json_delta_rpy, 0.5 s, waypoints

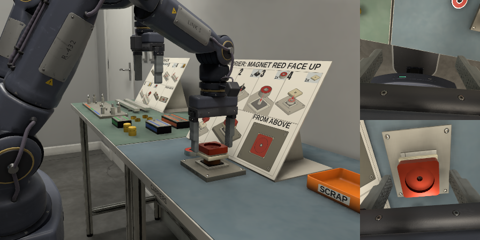R 503 -229 64, 0 0 -100, -99 12 0, 86. L 446 -5 214, 0 0 -100, 0 -100 0, 110. Camera 36 -797 275, 54 82 -20, 84 -55 1

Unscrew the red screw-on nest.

{"right": {"position": {"x": 0.3, "y": -0.1, "z": 0.1}, "rotation": {"roll": 0.1, "pitch": 0.1, "yaw": 0.5}, "grip": 0.42}, "left": {"position": {"x": 0.0, "y": -0.1, "z": 0.1}, "rotation": {"roll": 0.0, "pitch": -0.1, "yaw": 0.0}}}
